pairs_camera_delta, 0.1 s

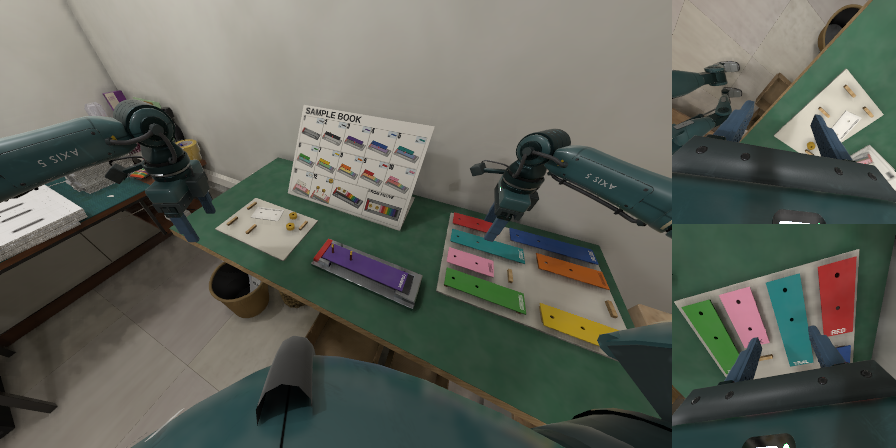R 393 7 569, 0 73 68, 45 -61 65, 66. L -297 -5 493, 0 73 69, -1 -69 73, 80. Base. Camera 1365, 0 -73 -68

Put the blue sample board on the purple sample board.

R: position x=+48 y=-7 z=+4 rotation rx=+0.1 ry=+0.2 rz=-0.1 | base forward=+0 left=+0 turn_left=+0.0
